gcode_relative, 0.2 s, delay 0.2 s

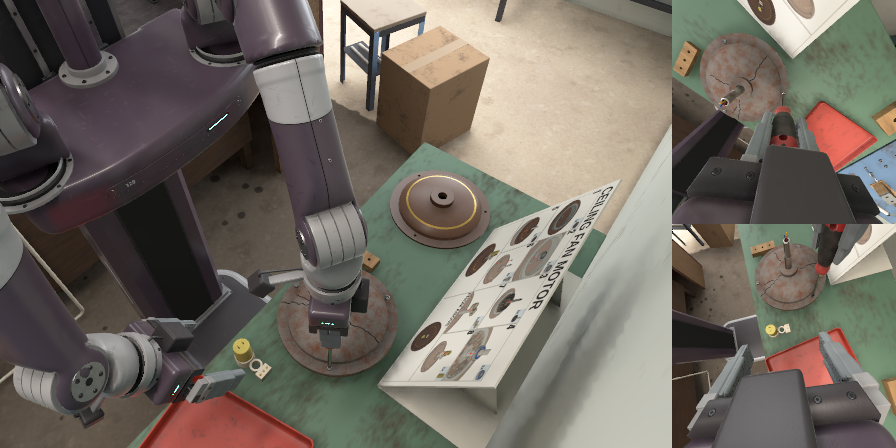R 369 -183 206, 4 58 -82, 100 -7 0, 94. L 472 -44 199, 0 -1 -100, 54 -84 1, 33. Base. Camera 676 -288 865, -38 47 -80, 78 63 0

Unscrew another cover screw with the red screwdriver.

T2 G91 G1 X-1.2 Y0.5 Z0.1 A-0.1 B-0.1 C16.7 S23.4
